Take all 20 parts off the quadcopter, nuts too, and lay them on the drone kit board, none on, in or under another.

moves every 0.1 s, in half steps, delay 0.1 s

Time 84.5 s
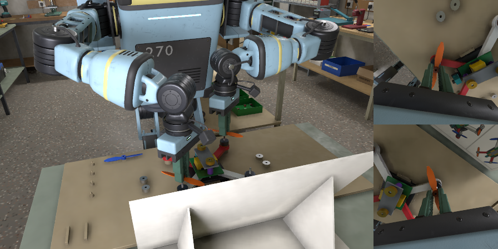C527 R494608398500600500450500414013e424535425 L525608453500600500449500414014e597547480

hold
hold
hold
R486500487500488500500 L514500513500488500500
R470504471500474500500 L528502530500474500500
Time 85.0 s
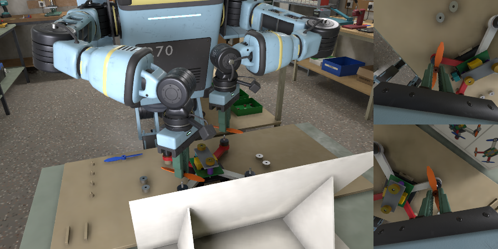C527 R494607398500600500451500413013e423535425 L525607453500600500450500413014e598547481

R444506450500456500500 L553504553500456502500e553500553
R423508433500438500500 L574508572500438500500e571500577
R415506425500430500500 L583512580500428500500e574502597
R417512426500430500500 L580520579502428500500
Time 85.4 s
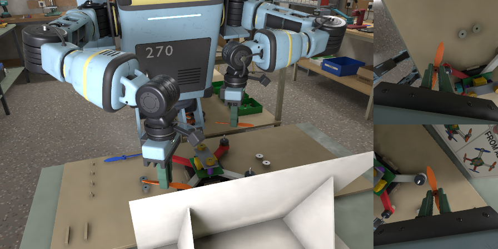C527 R480609386500600500486500401013e415536425 L538608466500600499486499401014e612547497

R432534437500440500500 L568542563502442500500
R451566453500456500500 L548566543502458500500
R476572469498476500500 L526572522500478500500
R494566485 L508562508
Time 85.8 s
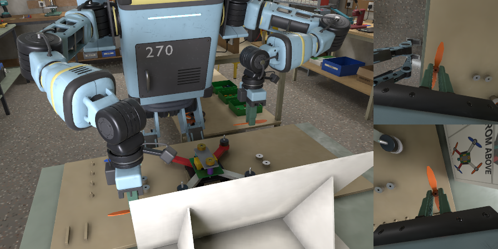C527 R467618373500600501525501403013e415543426 L551619479500600500526500403014e619552513

R503546495 L500542502
R502528500 L500524498
R500512502 L500512500
hold
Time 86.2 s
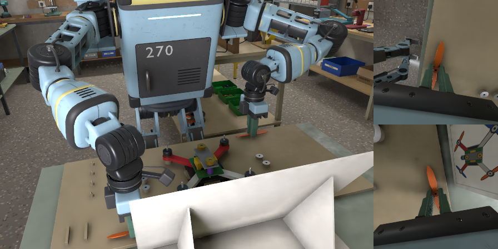C527 R467627372500600500526500404013e418547426 L551627479500600500526500404014e618555513

hold
hold
L500500500
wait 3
R500502500500500500514 L500500498500500500514
hold
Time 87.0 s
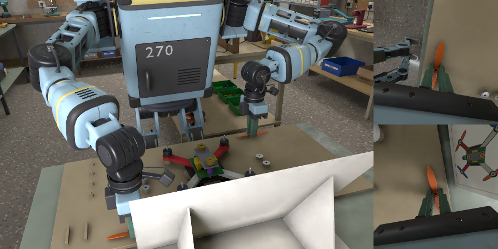C527 R467627372500600500526500404018e418547426 L551627479500600500526500404017e618555513

hold
hold
R500494500 L502492500
R502478500 L504476501
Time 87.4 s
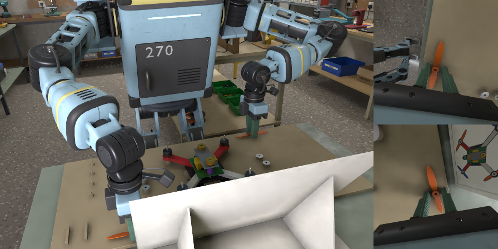C527 R467627372500600500527500404027e418547426 L551626479500600500526500404028e618555513

R500456500 L504450499
R499426502500506500500 L499416494500506500500
R494412508500524500508 L488404485500524500508
R488426518502558500500 L467424467500558500500
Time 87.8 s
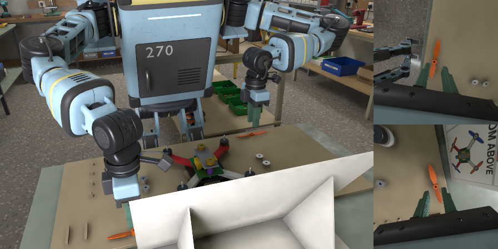C527 R467612373500600499519499402030e413539425 L551610477500600499519499402034e620548512

R482452525502586500500 L448454451502588500500e464476416
R481474530500596500500 L439478441502600500500e452482409
R481486532500600500500 L439492439500604500500e448490418
R482494534500602500500 L437498440498606500500e443494424
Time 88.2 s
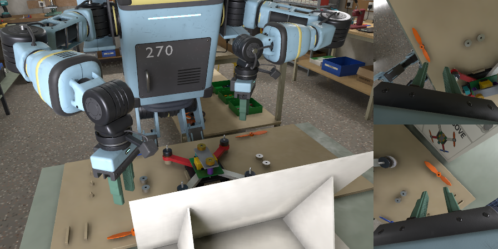C527 R463605379500600500451500413035e404534427 L539604465500600500449500414036e610544493

R482496534502604500500 L437500440500608500500e440492429
R481498530502604500500 L438496442500608500500e438490435
R480498528500604500500 L436492442498608500500e438488442
R479500530500604500500 L436494442498608500500e434488445
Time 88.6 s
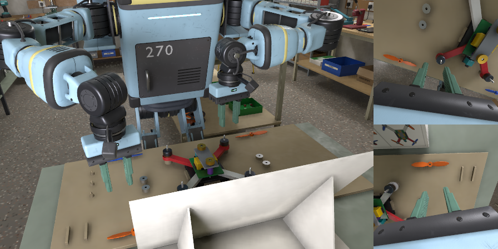C527 R458604386500600500404500473035e396533429 L525603452500600501402500479036e597542479

R481496530500604500500 L437496440500608500500e434488451
R481498530500602500500 L441496439500606502500e435490457
R481500530502600500500 L446496442499598502500e442492465
R477500533502602500500 L458498455498580500500e452494473
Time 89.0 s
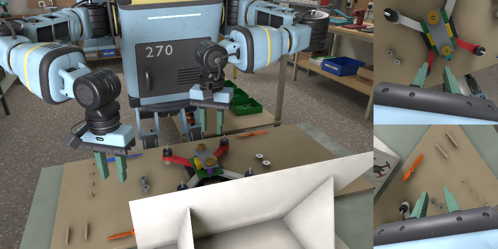C527 R454604393500600500412500548035e389532431 L512602439500600501416500554036e582540469

R479494532500602502500e472490513 L469496469498556500500
R485496529500592502500e480492509 L484500486500528500500
R490494519500574500500e484494508
R495498512502542500500 L500500500500502500500
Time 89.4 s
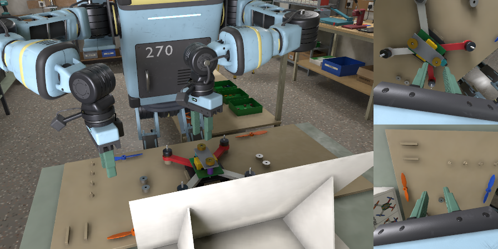C527 R450603399500600500462500592035e384531434 L508602434501600501433500574036e577539466

hold
R500502500 L500502500
hold
R500500500
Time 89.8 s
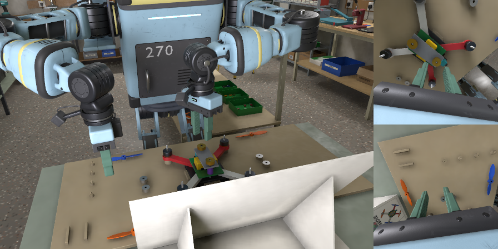C527 R450603399500600500467500594035e384531434 L508602434500600501433500575036e577539466

hold
L500506500
L498516500
L496530501498502500500
L496542501498506500500
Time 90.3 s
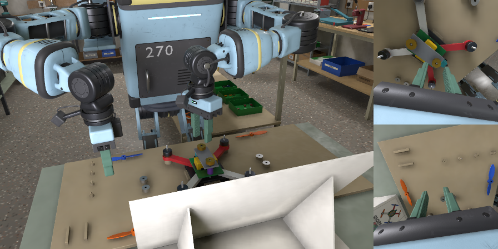C527 R450603399500600500467500594035e384531434 L507606434500600500434500575036e577541466

L496540501
L498526499500502500477
L500514500500494500500
L500506500500482500500
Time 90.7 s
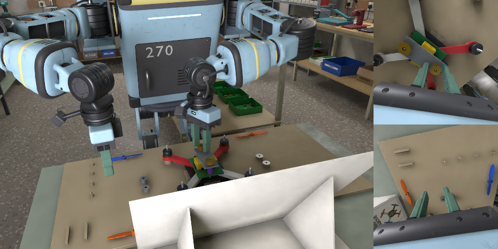C527 R450603399500600500467500594035e384531434 L507612434500600500434500575023e576544466

L500502500500452502500
L500502500500416502500
L500502502500396500500e500508502
L500500502500390500500
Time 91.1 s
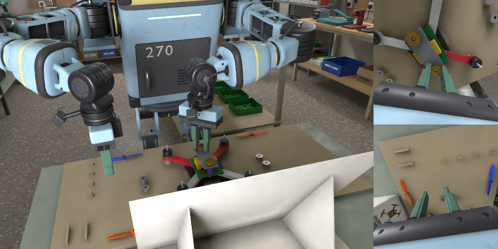C527 R450603399500600500467500594035e384531434 L507612434500600500405500530022e576546467

L499500504500388500500
L499500504500388500500
L499500502500390502500
L499500502500390502500e499512502
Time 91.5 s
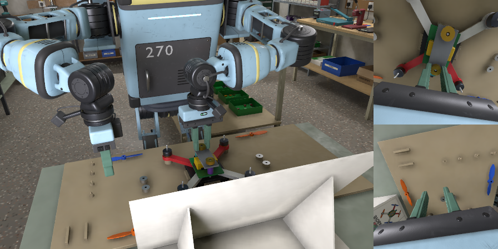C527 R450603399500600500467500594035e384531434 L507612435500600500414500449022e576550468

L496500501500390502500
L496500501500390502500
L496500501500390502500
L496500501500390502500e499516504
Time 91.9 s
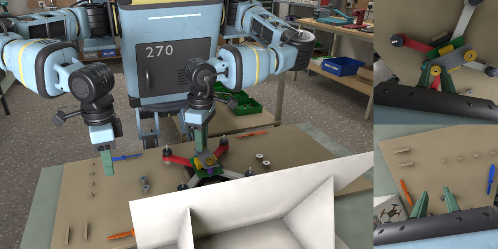C527 R450603399500600500467500594035e384531434 L507612435500600500480500402022e576553468

L496500499500388502500
L496500499500390502500
L496500499500390502500
L498500499500390500500
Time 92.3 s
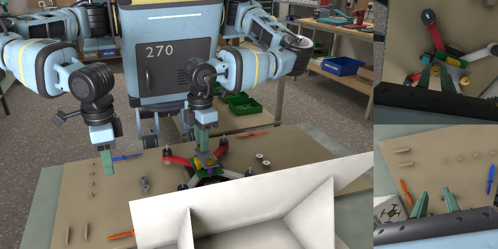C527 R450603399500600500467500594035e384531434 L507612435500600500560500420022e576558470

L498500499500390500500e497518505
L498500499498390500500
L498498499498390500500
L498498499498388500500
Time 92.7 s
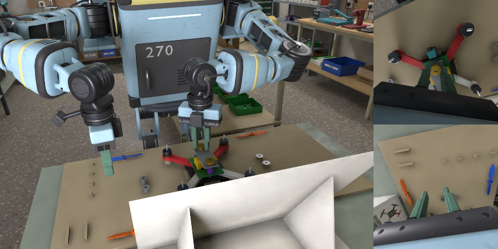C527 R450603399500600500467500594035e384531434 L507612435500600500600500491022e575562471

L498498499498388500500e494522508
L500500498500390500500
L500500498500390500500
L499500496498390500500
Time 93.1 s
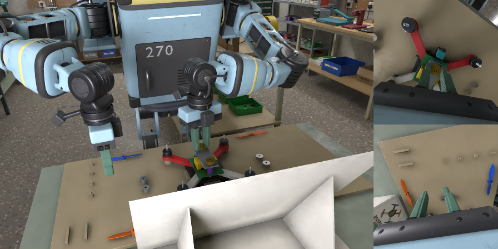C527 R450603399500600500467500594035e384531434 L507612435500600500573499568022e573568473

L499498496498390500500e490524509
L500498498498390500515
L500498498498426500512
L500498498500482500500
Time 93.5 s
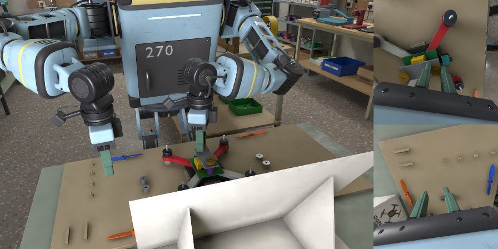C527 R450603399500600500467500594035e384531434 L507611434500600500509500600022e570573475

L498500499500538500500e512474489
L498500499498582500500e522452482
L500500498498606500500
L502500500500612500500
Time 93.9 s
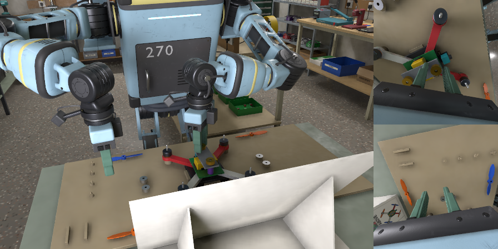C527 R450603399500600500467500594035e384531434 L506611434500600499557500582034e573566472

L500500502502610500500e510470491
L500500500500610500500
L500500500500610500500
L500502502500610500500
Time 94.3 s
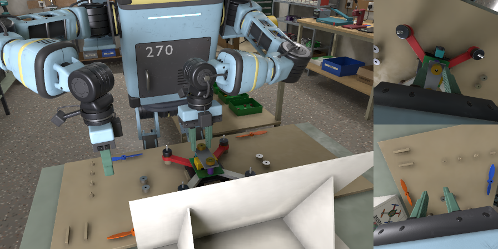C527 R450603399500600500467500594035e384531434 L506612434500600500599500513034e575561470

L500500502500610500500
L500500500500610500500e504474491
L500500500500610500500
L502498500500610500500
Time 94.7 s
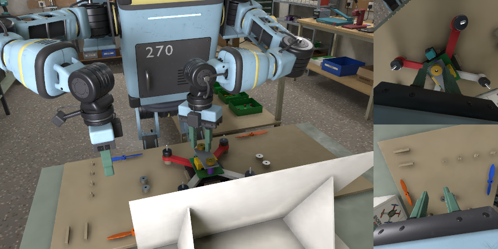C527 R450603399500600500467500594035e384531434 L506612435500600499576500435034e576556469

L500498500500610500500
L500500500500610500500e500478494
L500502500500610500500
L500500498500610500500
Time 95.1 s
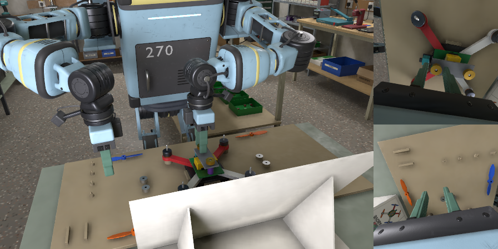C527 R450603399500600500467500594035e384531434 L507612435499600500503500400034e576552468

L500500500500612500500
L500498498498610500500e499480494
L498498500500610500500
L498498500500610500500
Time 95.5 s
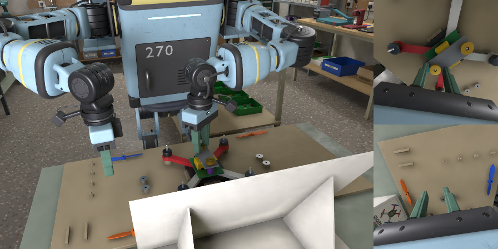C527 R450603399500600500467500594035e384531434 L507611435500600500427500431034e576548467

L500500500500610500500
L500500502498610500500e501482498
L500500502498610500500
L500500500500610500500
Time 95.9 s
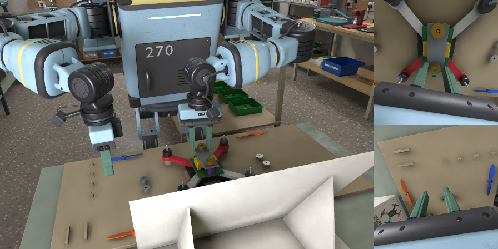C527 R450603399500600500467500594035e384531434 L507611435500600500400500508034e576545466

L500502500500610500500
L501500498500610500500
L502500500500582500500
L500500500500536500500e500490498
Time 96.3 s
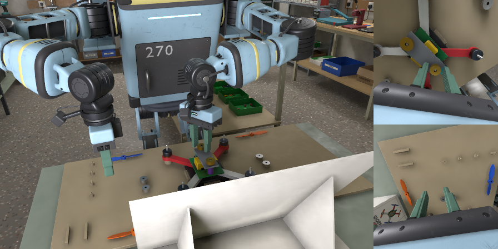C527 R450603399500600500467500594035e384531434 L507612434500600500433500574034e576544466

L500500500500508500500
hold
L500500500500500500479
L500500500500492500500
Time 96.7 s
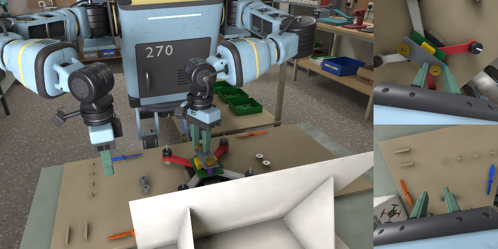C527 R450603399500600500467500594035e384531434 L507612434500600500436500577032e576543466

L500500500500480500500
L500500502500452500500
L500500500500418500500
L500500500500396500500
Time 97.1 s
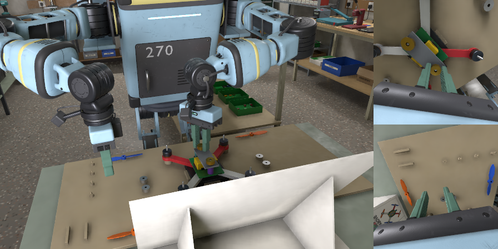C527 R450603399500600500467500594035e384531434 L507612434500600500413500548023e576544466

L500500500500390500500e500508502
L500500500500390500500
L499500502500390500500
L498500500500390500500
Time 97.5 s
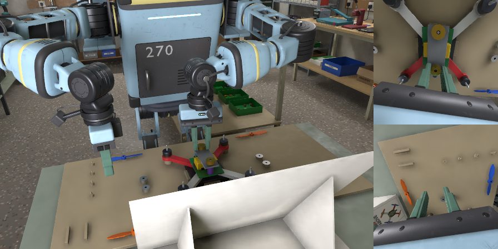C527 R450603399500600500467500594035e384531434 L507611434500600500405500467023e576547467

L498500500500390500500e500510502
L500500500500390502500
L498500500500390502500
L498500500500388500500
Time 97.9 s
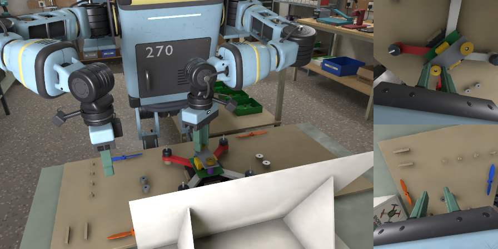C527 R450603399500600500467500594035e384531434 L507611435500600500460500408023e576550468

L498500499500388500500e499514502
L500502498500390500500
L500500498500390500500
L500500498500390500500
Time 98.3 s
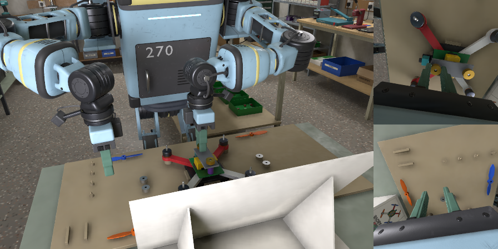C527 R450603399500600500467500594035e384531434 L507611435500600500542500409022e576554468

L500500498500390500500e499514504
L500500500500390500500
L500500500500390500500
L498500500500388500500
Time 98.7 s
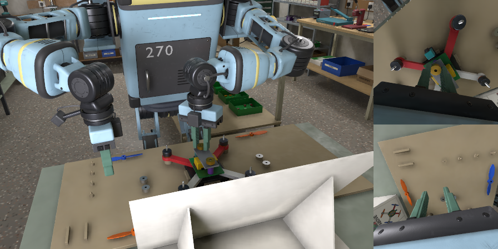C527 R450603399500600500467500594035e384531434 L507611435500600500596500471022e576558470

L500500500500390500500e496518507
L500500500500390500500
L500500498500390500500
L500500498500388500500
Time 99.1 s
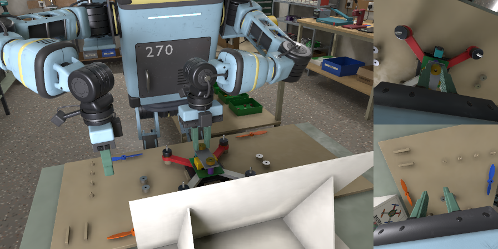C527 R450603399500600500467500594035e384531434 L507611435500600500586500551022e574563471

L500500498500390500500e493522506
L500500498500390500500
L500500500500390500514
L500500500500426500512
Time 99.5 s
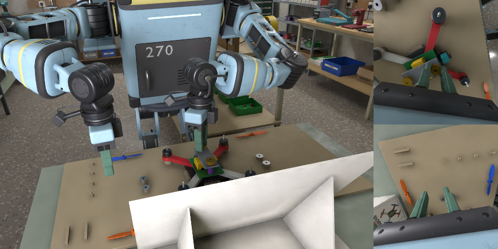C527 R450603399500600500467500594035e384531434 L507611434500600500519500598031e572569473

L498500500500482500500
L498500500500538500500e505484495
L500502500500584500500
L502500500500606500500
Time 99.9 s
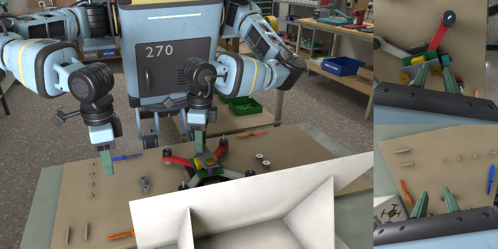C527 R450603399500600500467500594035e384531434 L507611434500600500539500592034e573567473

L500500500500610500500
L500500500500610500500e510472489
L502500500500610500500
L501498498500610500500
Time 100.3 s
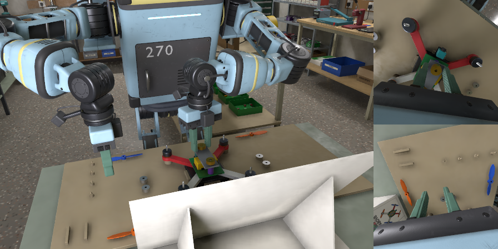C527 R450603399500600500467500594035e384531434 L507611434500600500594500533034e575561471

L500498500500610500500
L498500500500610500500e504474493
L498500500500610500500
L500500500500610500500
